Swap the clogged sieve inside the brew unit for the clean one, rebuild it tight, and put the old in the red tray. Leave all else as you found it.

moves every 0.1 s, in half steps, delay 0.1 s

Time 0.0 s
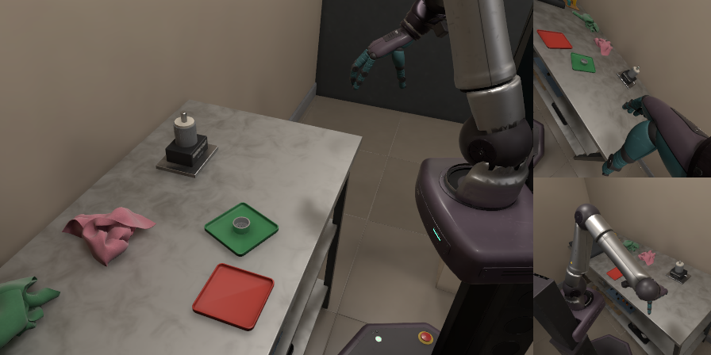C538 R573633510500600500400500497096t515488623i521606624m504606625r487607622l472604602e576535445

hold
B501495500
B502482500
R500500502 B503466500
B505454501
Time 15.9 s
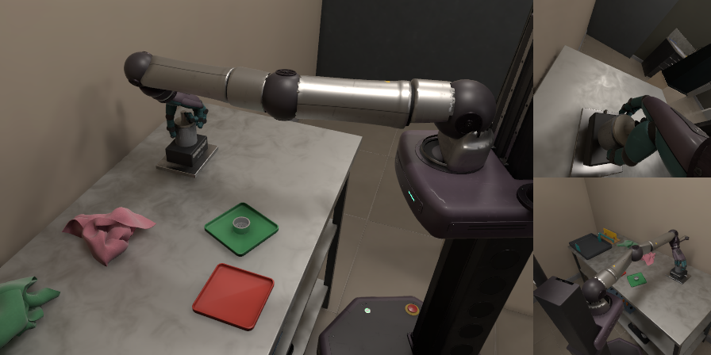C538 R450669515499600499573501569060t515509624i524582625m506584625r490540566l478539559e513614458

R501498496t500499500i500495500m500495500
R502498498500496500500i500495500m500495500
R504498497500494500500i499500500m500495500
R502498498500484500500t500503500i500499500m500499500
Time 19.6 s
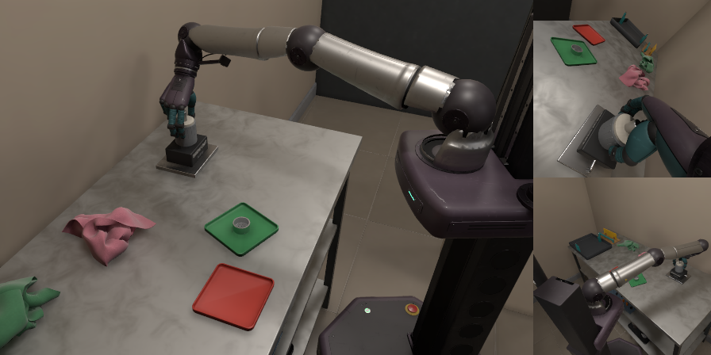C538 R449669515499600500468499405055t514511624i524580625m506580625r490543556l478542551e527603494

R504498501500532500500t500493500i500507500m500507500r500499502l500499501
R502498500500552500500t500496500i500507500m500507500r500498504l500499504
R504496499500568500500i500504500m500504500r500497505l500499503
R504498497500584500500m500501500r500499506l501499505e524384465
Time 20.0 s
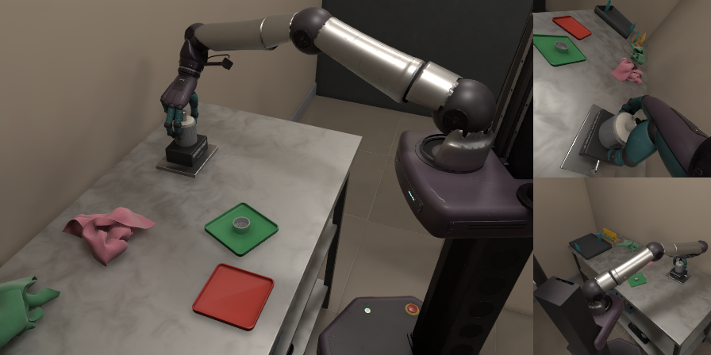C538 R450669515500600499440499420067t514506624i524587625m506588625r490540560l478540554e530589492

R504498497500604500500t501501500l500500503
R504498497500618500500r500500504l500500503
R504496499502626500500l500500502
R504498499502628500500r500500502
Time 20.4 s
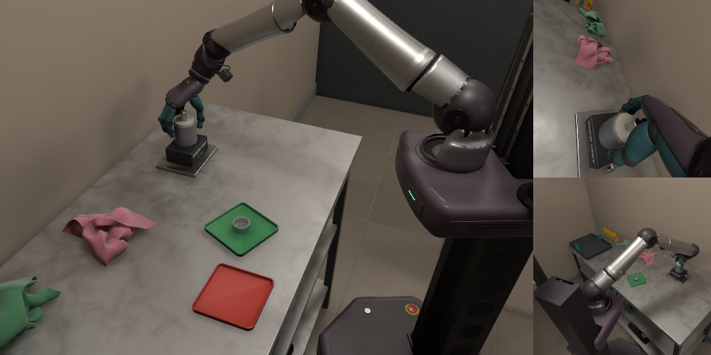C538 R450669515500600499403500477066t515506624i524587625m506588625r490540565l478540558e534570483

R504498497502628500500e480450380
R504498497500622500500r500500501l501500501
R502498498502612500500
R500496500502602500500l500499501
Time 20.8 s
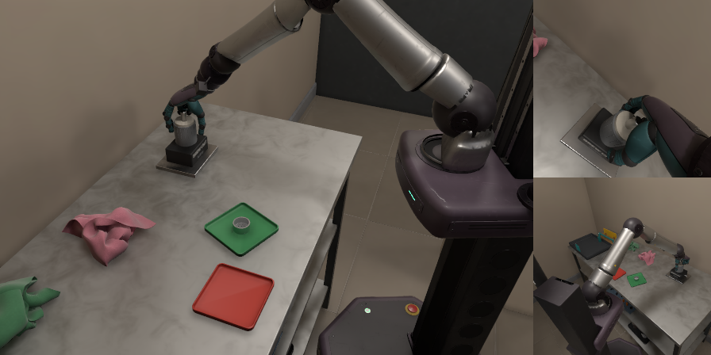C538 R451670515501600498411501546066t515506624i524587625m506588625r490540566l479540559e529564461

R498496498502596500500l500499501
R496492499502594502500
R495492497504596499500
R495492495504600499500
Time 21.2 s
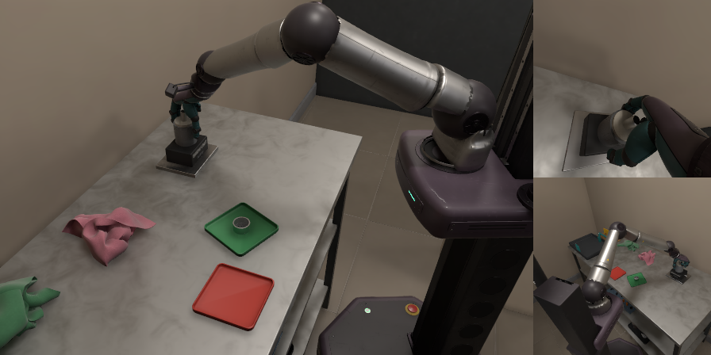C538 R451669516499600498444501583066t515506624i524587625m506588625r490540566l479539560e520581433

R495494495504604497500e469652435
R497498495502612498500
R499500496502618498500
R502502498502616498500
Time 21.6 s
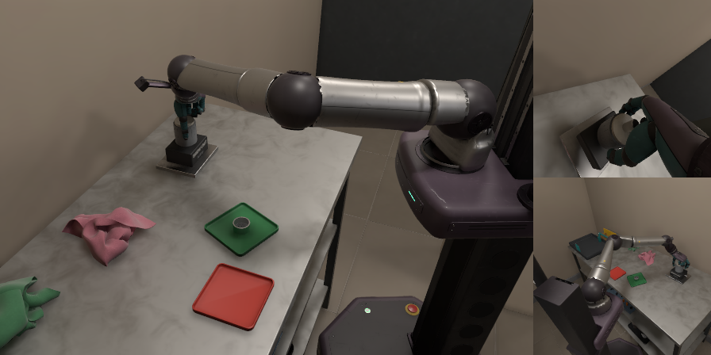C538 R450668515498600499506501600066t515506624i524587625m506588625r490540566l479539560e515603427

R502502500501608496500
R504502499499598496500
R504502499500580498500
R506502499500560498500
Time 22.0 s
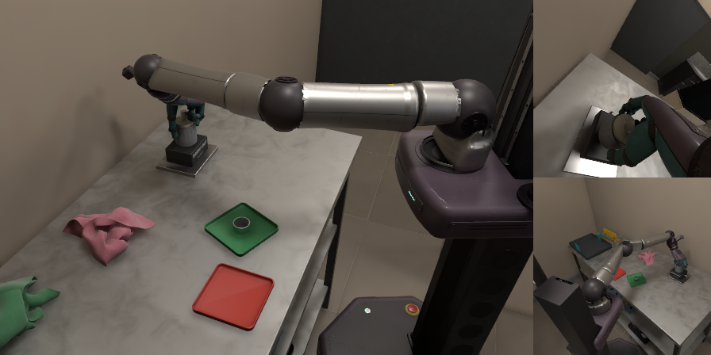C538 R449669515499600501565500576066t515506624i524587625m506588625r490540566l479539560e512611447

R505500497498534498500
hold
R505500495498504498500
hold
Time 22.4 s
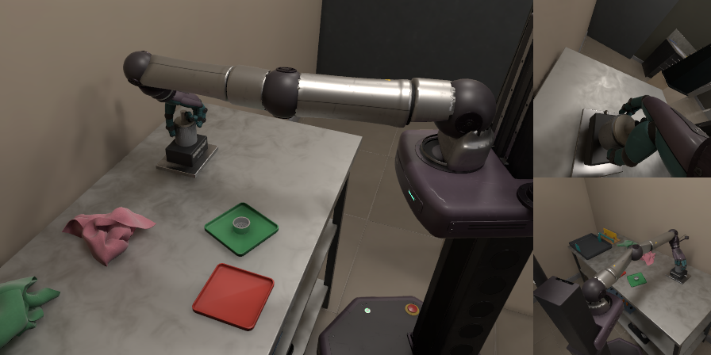C538 R450669515499600500573501569066t515506624i524587625m506588625r490540566l479539560e513612458

hold
Rt500502500i500498500m500499500
Rt500506500i500494500m500495500
hold
R504498497500498500500t500505500i500495500m500495500
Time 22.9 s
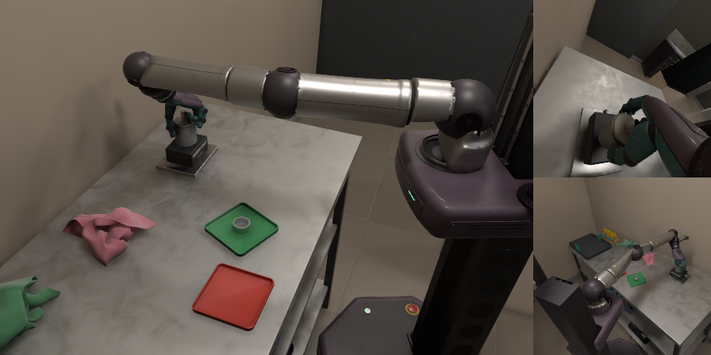C538 R450669515500600500573500569060t515510624i524584625m506585626r490540566l479539560e513613459

Rt499500500i500495500m500495500
R504498497500496500500t500499500i500495500m500495500
R504498499500494500500i499500500m500495500
R502498498500484500500t500506500i499499500m500499499
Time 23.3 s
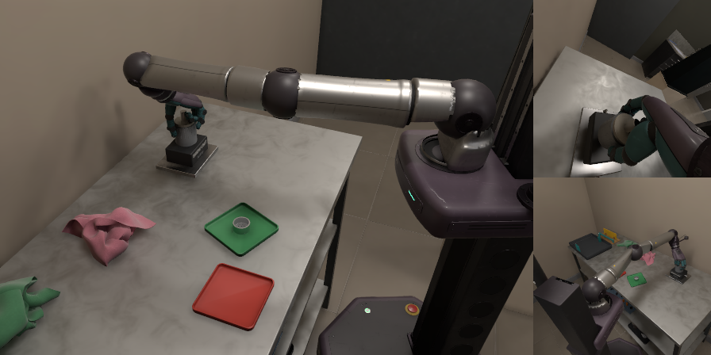C538 R450669515500600500572500570055t515510624i524580625m506580626r490540566l479539560e513612457

R502498498500470500500t500515499i499495500m500496499r500500497l500501498e494498430
R502498498500446502500t500522497i500490499m500492498l501500497
R504498499500426502500i500489499m500490498r500500497l501501497
R504496499502406502500t501521497i499487499m500489498r500500497l501501497
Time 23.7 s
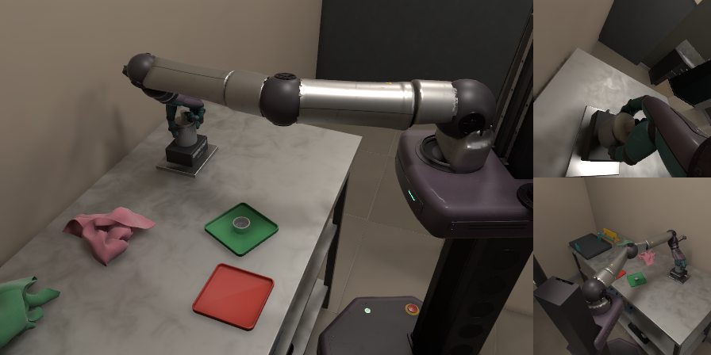C538 R450669515499600499550501587052t515514624i524580625m506580625r490540563l479539557e512610441

R504498499502392500500t501520497r500500497
R504496499502384500500i499488498r500500497l500500498e523436412
R504498499502382502500r500500497l500500498
R504498499502386502500
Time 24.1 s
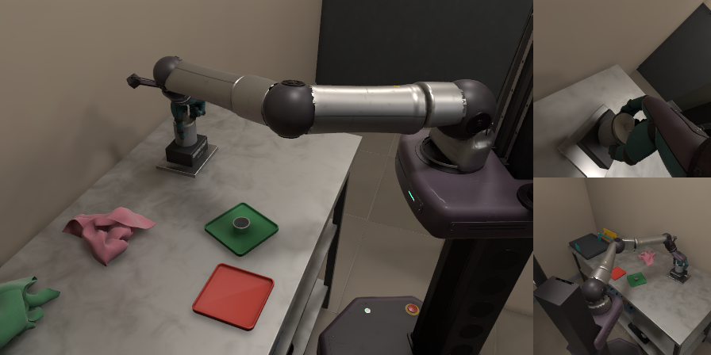C538 R450669515500600498495502600052t515513624i524580626m506580625r490540560l479540555e516600425

R504498499502392502500r500501497l500501498
R504500499502398502500
R504500497500402502500
R504500497500404502500r499501499l500501498
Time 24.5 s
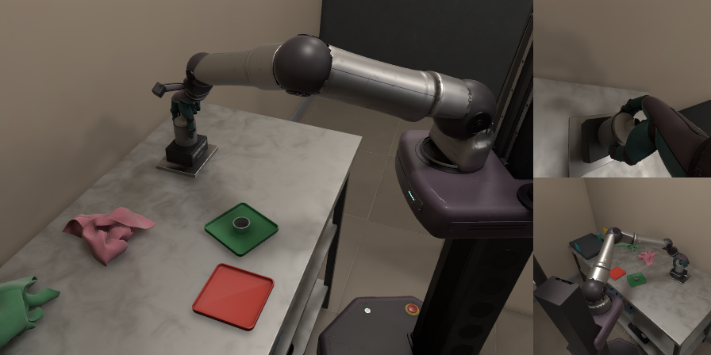C538 R450669515500600499437501577052t516514624i524580625m506580625r490541557l478541552e521575438

R504500497500402500500e564410681
R503498495500392502500
R501498496498382502500m501488497r500502499e553488665
R502498498498376502500
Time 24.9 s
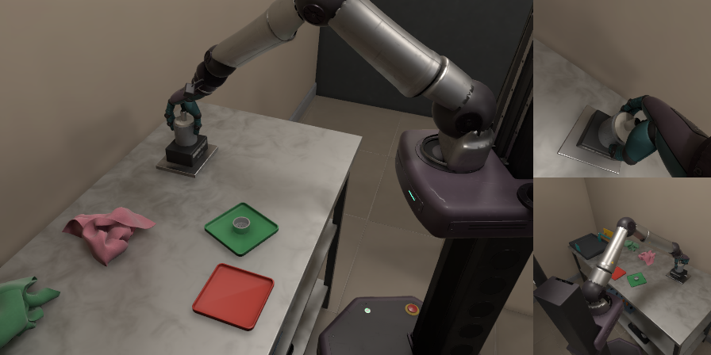C538 R450669515501600500402501520051t514515624i524581625m505581625r490542556l478542551e532563468

R502498498498374502500
R504498497498374502500
R504498497496376503500
R505498497496382501500
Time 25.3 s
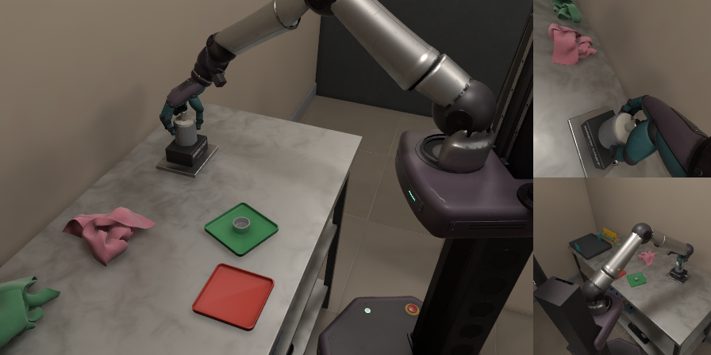C538 R449669515500600501410500456051t513513624i524580625m506580625r490543556l478542550e533574485

R504498499498390500500t504521497i498489499m500489498
R506498499498406500500
R506498499498426500500
R508498498498450500500
